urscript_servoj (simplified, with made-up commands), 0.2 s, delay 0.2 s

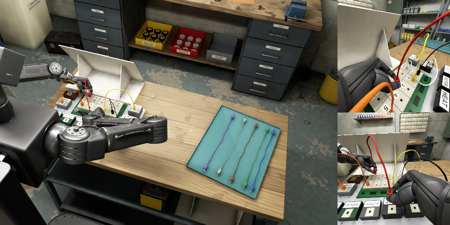R joints 66 41 -108 128 -2 -68 147, 434 -24 135, 23 63 -74, 94 -34 0, 1, tips 14 29 104, 13 48 105, 6 38 53, -8 36 47, -19 35 43. L joints 64 34 -87 67 128 -37 -15, 580 70 112, -33 -58 -74, -87 49 0, 1, tips 13 -30 105, 13 -50 105, 6 -38 53, -8 -36 47, -19 -35 43. Torso joints 852. Base. Camera -364 -618 1214, 65 17 -74, 31 -95 5
right: servoj([1.1597, 0.7181, -1.8905, 2.2373, -0.0369, -1.1860, 2.5723])
right: rq_move(250)
right: set_thumb([0.014, 0.029, 0.104])
right: set_index([0.013, 0.048, 0.105])
right: set_middle([0.006, 0.038, 0.053])
right: set_ring([-0.008, 0.036, 0.047])
right: set_little([-0.019, 0.035, 0.043])
left: servoj([1.1210, 0.6021, -1.5118, 1.1708, 2.2293, -0.6388, -0.2593])
left: rq_move(253)
left: set_thumb([0.013, -0.030, 0.105])
left: set_index([0.013, -0.050, 0.105])
left: set_middle([0.006, -0.038, 0.053])
left: set_ring([-0.008, -0.036, 0.047])
left: set_little([-0.019, -0.035, 0.043])
set_torso([0.852])
set_base([0.000, 0.000, 0.0000])

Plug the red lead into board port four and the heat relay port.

right: servoj([1.1340, 0.7107, -1.8952, 2.2107, -0.0655, -1.1731, 2.5806])
right: rq_move(255)
right: set_thumb([0.016, 0.040, 0.101])
right: set_index([0.016, 0.037, 0.101])
right: set_middle([0.005, 0.038, 0.053])
right: set_little([-0.018, 0.035, 0.043])
left: servoj([1.0916, 0.5807, -1.4941, 1.1293, 2.2355, -0.6448, -0.2973])
left: rq_move(254)
left: set_thumb([0.015, -0.043, 0.101])
left: set_index([0.015, -0.037, 0.101])
left: set_middle([0.006, -0.038, 0.054])
left: set_little([-0.018, -0.035, 0.044])
set_base([0.000, 0.000, 0.0001])
